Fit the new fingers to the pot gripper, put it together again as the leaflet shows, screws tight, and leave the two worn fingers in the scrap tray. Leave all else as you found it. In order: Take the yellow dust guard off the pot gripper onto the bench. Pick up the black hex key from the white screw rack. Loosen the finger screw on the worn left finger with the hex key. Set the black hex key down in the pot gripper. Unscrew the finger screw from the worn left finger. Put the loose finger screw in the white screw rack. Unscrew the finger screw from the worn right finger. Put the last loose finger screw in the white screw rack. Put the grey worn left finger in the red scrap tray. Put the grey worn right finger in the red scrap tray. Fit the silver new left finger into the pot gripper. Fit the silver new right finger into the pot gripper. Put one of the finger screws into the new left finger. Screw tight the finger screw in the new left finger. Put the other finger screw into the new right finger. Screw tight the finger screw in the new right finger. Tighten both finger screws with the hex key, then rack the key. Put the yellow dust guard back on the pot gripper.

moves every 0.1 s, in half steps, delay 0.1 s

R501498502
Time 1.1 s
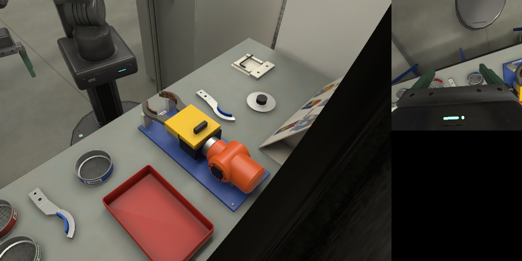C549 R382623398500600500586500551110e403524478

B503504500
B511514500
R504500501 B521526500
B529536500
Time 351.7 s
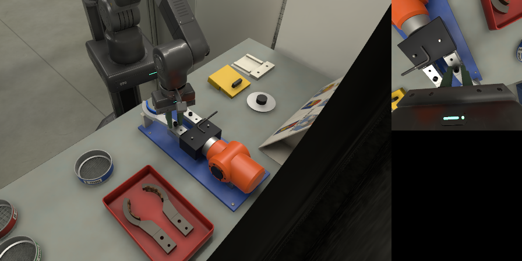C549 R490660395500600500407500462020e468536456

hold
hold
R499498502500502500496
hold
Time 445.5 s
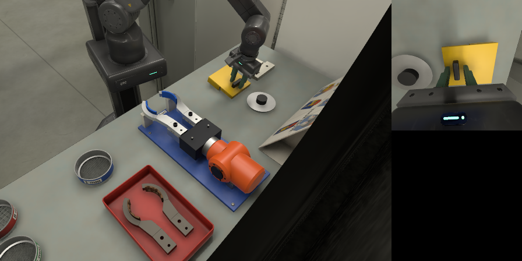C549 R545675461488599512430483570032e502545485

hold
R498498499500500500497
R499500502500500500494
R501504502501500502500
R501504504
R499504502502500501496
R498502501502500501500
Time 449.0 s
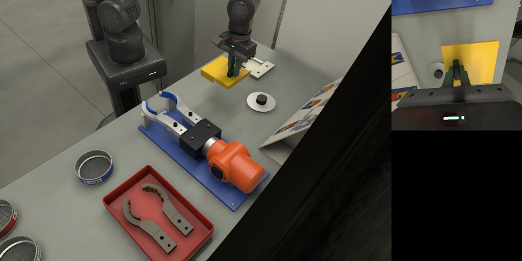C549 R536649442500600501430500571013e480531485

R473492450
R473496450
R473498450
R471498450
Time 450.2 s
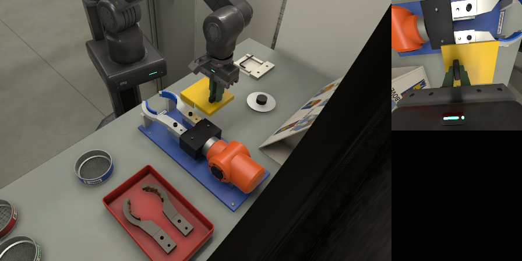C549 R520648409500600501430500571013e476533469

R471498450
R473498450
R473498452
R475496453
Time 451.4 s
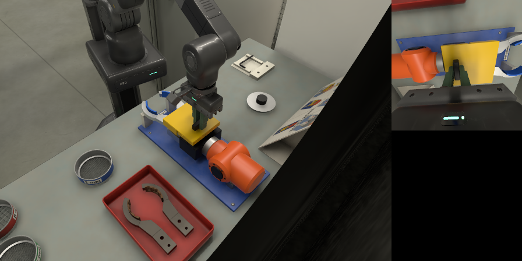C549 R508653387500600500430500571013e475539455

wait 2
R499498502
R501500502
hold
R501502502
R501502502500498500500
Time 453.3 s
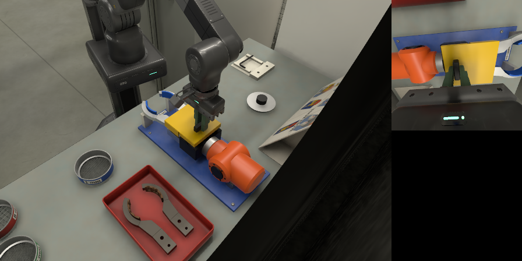C549 R509654387499600501429498571013e476541454

R499502502
R499504502
R499502502
R499502502
R499502502
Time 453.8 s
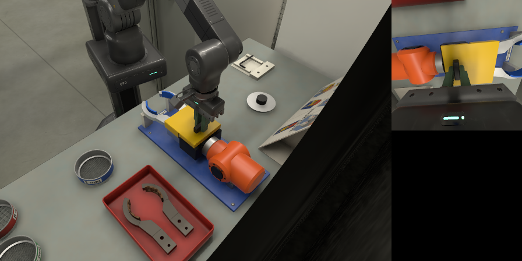C549 R509655387499600501429498571013e477541453

hold
R499500504
R499502504
hold
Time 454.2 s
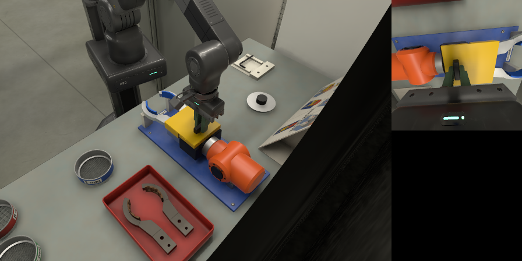C549 R509656387499600501429499571013e477541453

hold
R499502504
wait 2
R499504504
R499506504
R499508504
R499508504
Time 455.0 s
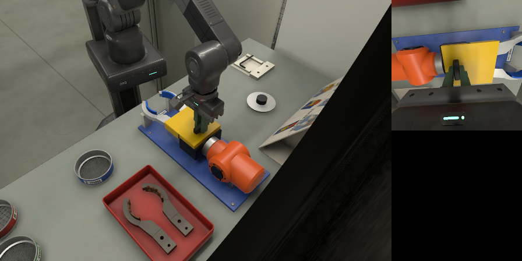C549 R509656387499600501429499571013e477541453

R499510504
R499512504
R499514504
hold
R499516504
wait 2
R499514504
R499510504
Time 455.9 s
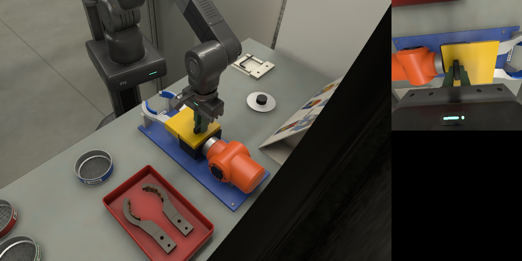C549 R509656387499600500429499571013e477541453

R499508504
R499506504
R499504504
R499502504
R499500504
hold
R499498504
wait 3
R499496504
hold
hold
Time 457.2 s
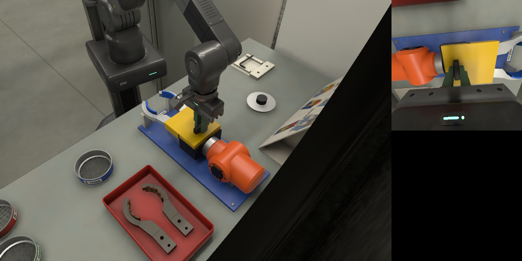C549 R509656387499600501429499571013e477541453

hold
R499498504502500501519
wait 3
R499500502500500500500
R500500500
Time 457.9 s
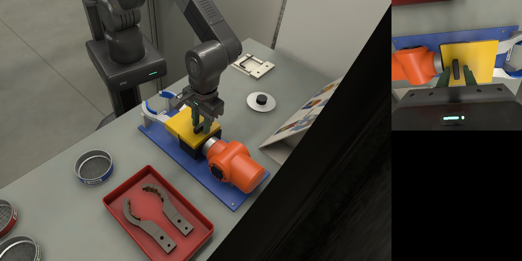C549 R509656388499600501429499571032e477541453

hold
hold
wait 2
R498490501500500500503
R498478501500500500510
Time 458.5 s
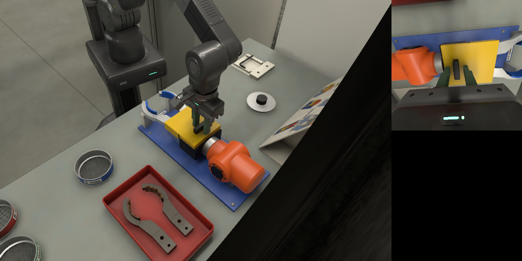C549 R509656387499600501429499571032e477541453

R499466502
R499458502500500500519
R498454506
R497450511500500500508
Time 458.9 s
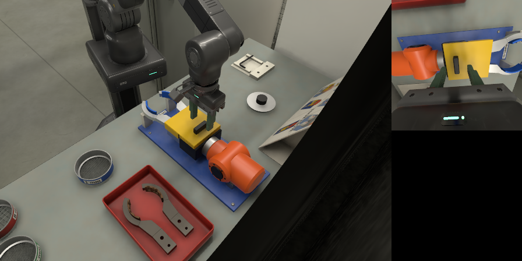C549 R509649388499600501429499571051e475539456

R495448517
R493450523500500500508
R494454527
R495456532500500500509
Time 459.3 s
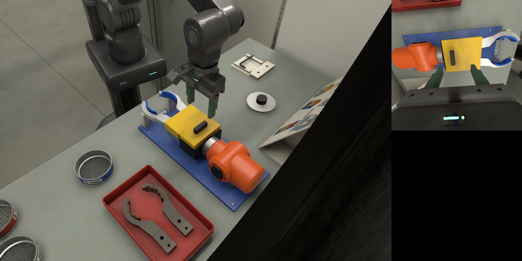C549 R508638391499600501429499571067e471534461

R494456534
R494454534500500500508
R492454533
R492454533500500500509
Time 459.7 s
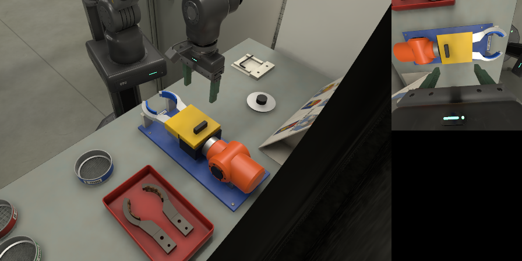C549 R507628399499600500429499571084e465529471

R492454533
R494454534500500500508
R494454534
R493456531502500501506
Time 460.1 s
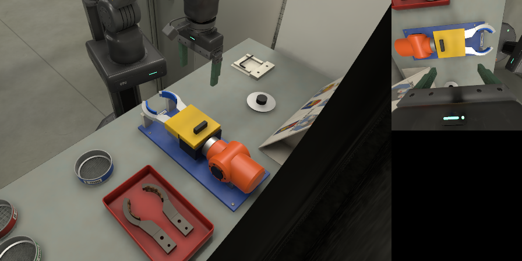C549 R506619405499600500429499571101e461526477

R494462527
R495468524
R497474518
R498482514
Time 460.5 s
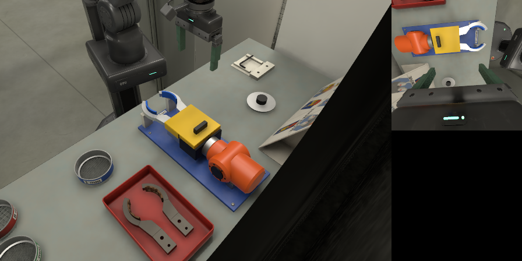C549 R505611411499600501429498571107e457524482

R498492508
hold
R498498499
hold
hold
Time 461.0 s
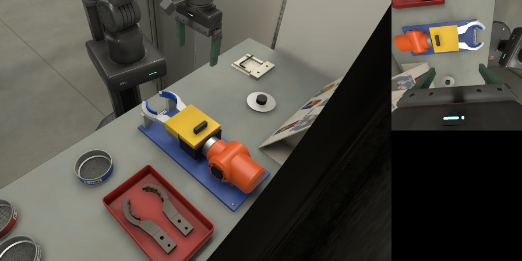C549 R505610412499600501429498571107e456523484

hold
hold
hold
hold
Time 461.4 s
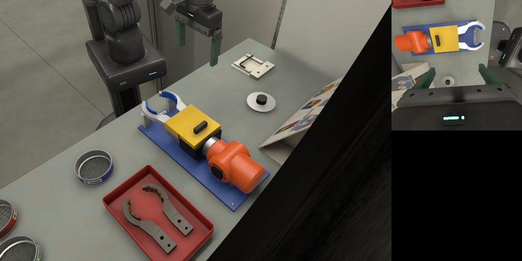C549 R505610412499600501429498571107e456523484

hold
hold
hold
hold
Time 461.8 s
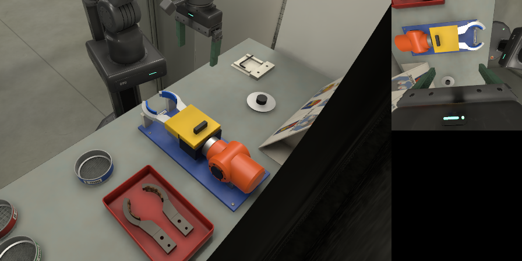C549 R505610412499600501429498571107e456523484

done
